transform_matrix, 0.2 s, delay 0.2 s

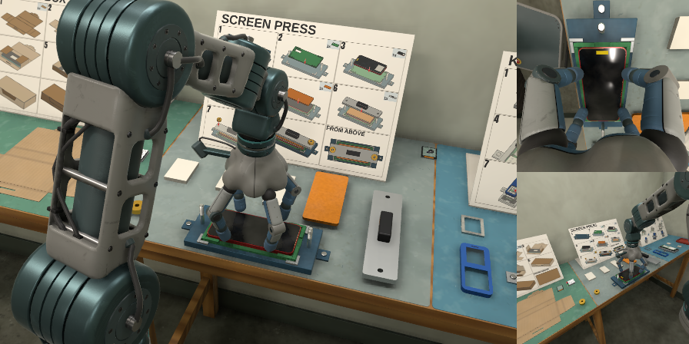R 570 85 44, 0 0 -100, 88 -48 0, 92, tips 0 -56 157, 55 0 158, 0 55 157, -55 0 157. Camera 21 -275 647, 67 43 -60, 55 -83 2
matrix: 0.478 0.879 -0.002 0.570 0.879 -0.478 0.000 0.085 -0.001 -0.002 -1.000 0.044; gripper: 0.092; thumb: 0.000 -0.056 0.157; index: 0.055 0.000 0.158; middle: 0.000 0.055 0.157; ring: -0.055 0.000 0.157

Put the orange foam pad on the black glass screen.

matrix: 0.478 0.879 -0.002 0.570 0.879 -0.478 0.000 0.085 -0.001 -0.002 -1.000 0.053; gripper: 0.112; thumb: 0.000 -0.066 0.157; index: 0.066 0.000 0.158; middle: 0.000 0.066 0.157; ring: -0.066 0.000 0.157
